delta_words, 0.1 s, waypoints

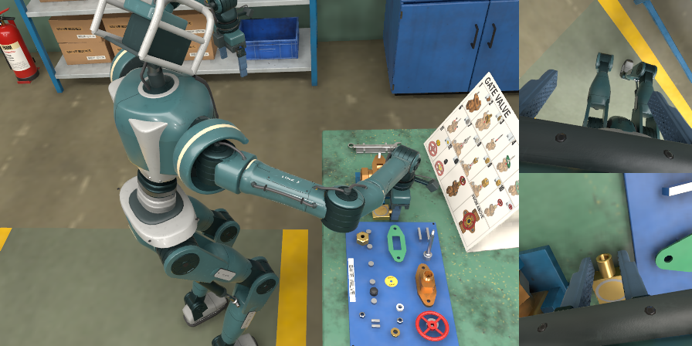R 274 1188 947, -4 100 0, -8 -1 -100, 30. L -165 909 1329, 0 100 0, 53 0 -85, 110. Base. Camera 1196, -7 72 69, 100 9 0

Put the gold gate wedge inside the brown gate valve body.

R right 0 tipleft 2 L up 1 B500500500
